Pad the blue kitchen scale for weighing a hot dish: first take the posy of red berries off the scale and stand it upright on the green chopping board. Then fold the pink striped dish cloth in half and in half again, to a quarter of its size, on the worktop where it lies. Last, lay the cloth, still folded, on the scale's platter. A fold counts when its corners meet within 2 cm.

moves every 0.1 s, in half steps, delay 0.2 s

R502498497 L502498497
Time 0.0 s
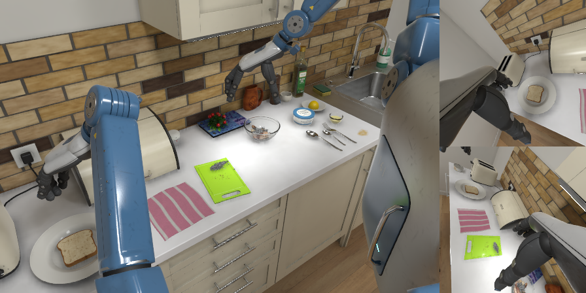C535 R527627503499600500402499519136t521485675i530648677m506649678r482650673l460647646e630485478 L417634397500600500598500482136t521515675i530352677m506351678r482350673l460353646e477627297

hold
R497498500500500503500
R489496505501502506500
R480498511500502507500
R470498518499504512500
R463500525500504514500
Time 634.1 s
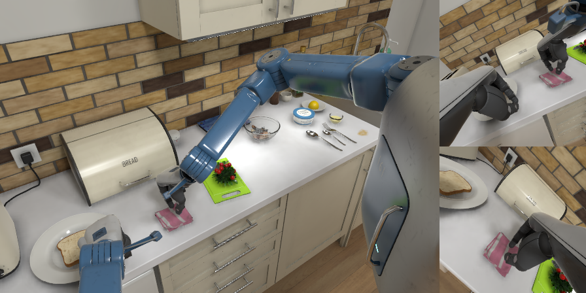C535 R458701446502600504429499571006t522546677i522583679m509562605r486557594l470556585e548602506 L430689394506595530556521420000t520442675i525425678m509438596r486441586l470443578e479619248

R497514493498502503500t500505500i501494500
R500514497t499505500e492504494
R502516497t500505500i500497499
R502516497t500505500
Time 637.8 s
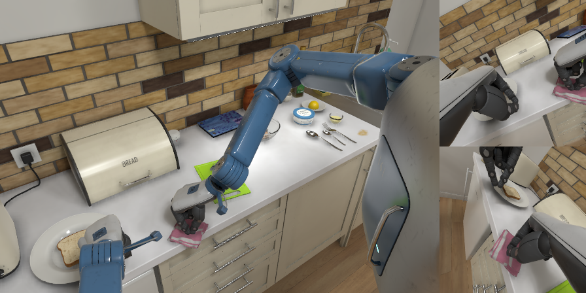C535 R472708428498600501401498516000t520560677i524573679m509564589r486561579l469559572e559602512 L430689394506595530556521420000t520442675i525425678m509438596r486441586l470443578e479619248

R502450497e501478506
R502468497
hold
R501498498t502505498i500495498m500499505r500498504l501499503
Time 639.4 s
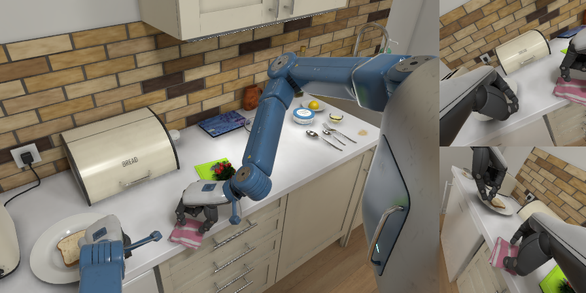C535 R476698423474596508410473533025t521534676i522598679m509562605r486558590l469556584e558607510 L430689394506595530556521420000t520442675i525425678m509438596r486441586l470443578e479619248

R521498471510526531500r500500502
R519500469511526532500e457578436
R518502471511526532500e462580429
R514504473510522531500e494592435
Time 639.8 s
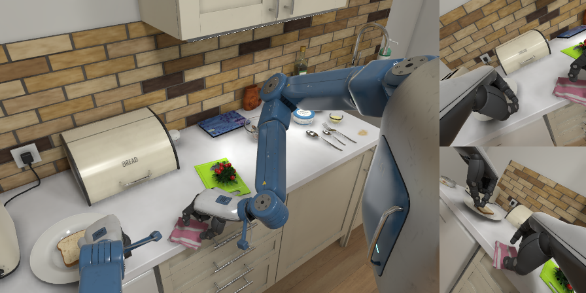C535 R479697419456588519425452545024t521535676i522599679m508562605r486558593l470555585e552622501 L430689394506595530556521420000t520442675i525425678m509438596r486441586l470443578e479619248

R511506481507518525500e537600450
R511506488506514519500e565602460
R510504490507512517500e571594462
R510512490509512519500t500501500e569592453
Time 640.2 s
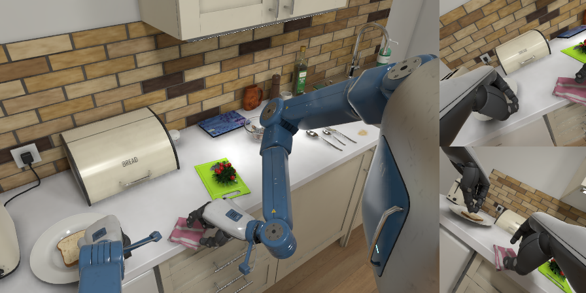C535 R480697415444577530442438552024t521535676i522599679m508562605r486558593l470555585e552639489 L430689394506595530556521420000t520442675i525425678m509438596r486441586l470443578e479619249

R511524484516514523500e571596437
R515542479519514525500e573598424
R517558480524512524500e568588421
R513566485524508522500e560574425
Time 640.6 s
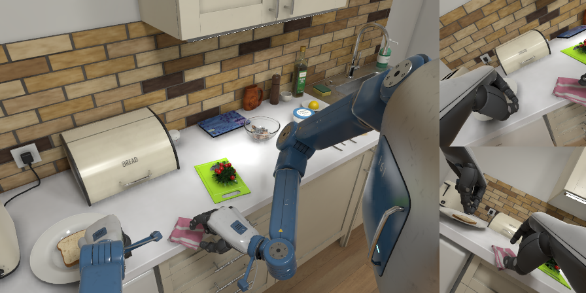C535 R482700413439568541455428552023t521536676i522599679m508562605r486558593l470555585e566658480 L430689394506595530556521420000t520442675i525425678m509438596r486441586l470443578e479619248

R511562491522506518500e550558435
R507550493517506514500e538544446
R505528496e521524466
hold
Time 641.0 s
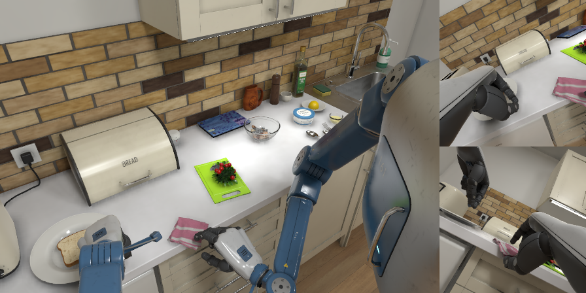C535 R484711411434552554468416543023t521536676i522599679m508562605r486558593l470555585e578673466 L430689394506595530556521420000t520442675i525425678m509438596r486441586l470443578e479619249

hold
R503500500500498500500
hold
hold
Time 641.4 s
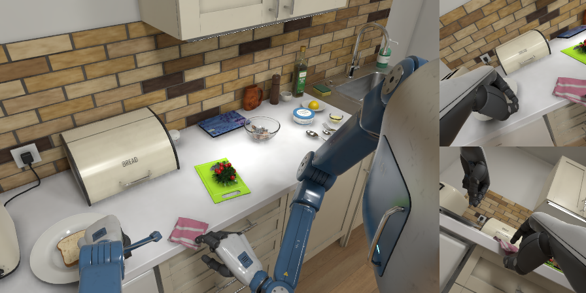C535 R484713411434549556471414541023t521536676i522599679m508562605r486558593l470555585e581676462 L430689394506595530556521420000t520442675i525425678m509438596r486441586l470443578e479619249

L510500510500500497500
R501496498e510506492 L522502528500500490500
Re517510490 L536504550500502483500
R504496498e520510489 L546504564501502478500
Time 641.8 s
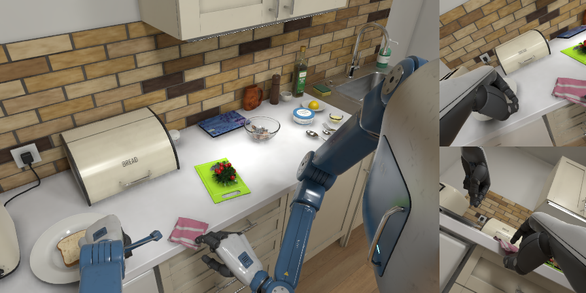C535 R484713411433549556471414541023t521536676i522599679m508562605r486558593l470555585e581676462 L431689395508595530557520420000t520442675i525425678m509438596r486441586l470443578e478619249

R503496500500500500500e519508491 L551506570501502478500
R504496498498500499500e519508491 L553508571501502478500
Re519508491 L553508571502502477500
R504496498e519508491 L551508570502502477500
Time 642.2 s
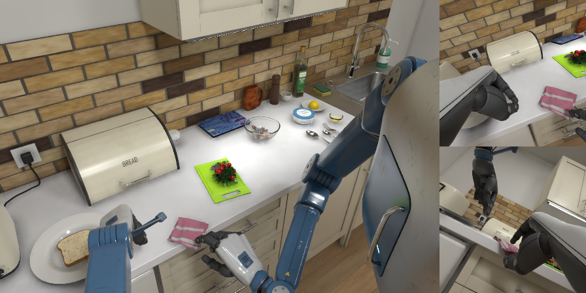C535 R484713411434550556470414541023t521536676i522599679m508562605r486558593l470555585e585678461 L440691408522593530558512419000t520442675i525425678m509438596r486441586l470443578e476621259

R504496498e519508491 L551510567502502477500
R503496500499500502500e517508490 L551514563503502478500
R504496498e517508490 L550522554502500484500
Re517508490 L549530542
